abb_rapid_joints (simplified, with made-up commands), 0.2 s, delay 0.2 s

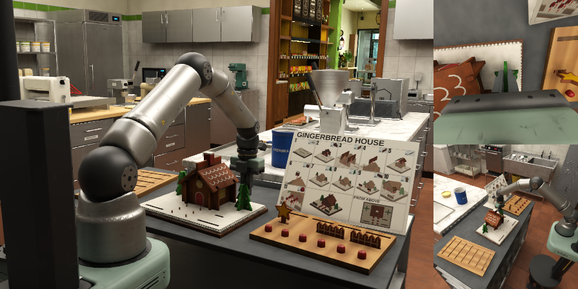R joints -2 53 -4 74 4 53 3, 677 -3 79, 0 0 -100, -11 -99 0, 8. Torso joints 581. Base. Camera -562 -598 525, 85 49 -20, 50 -87 1
MoveAbsJ [-2.4,53.3,-4.5,73.7,4.3,53.1,3.4], v10, fine, tool0;
g_MoveTo 7.8;
Set_torso [580.8];
Set_base [0.0,0.0,0.0];

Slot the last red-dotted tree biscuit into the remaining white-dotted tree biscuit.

MoveAbsJ [-2.4,53.3,-4.5,73.8,4.3,53.0,3.3], v10, fine, tool0;
g_MoveTo 21.8;
Set_base [0.1,-0.1,0.0];
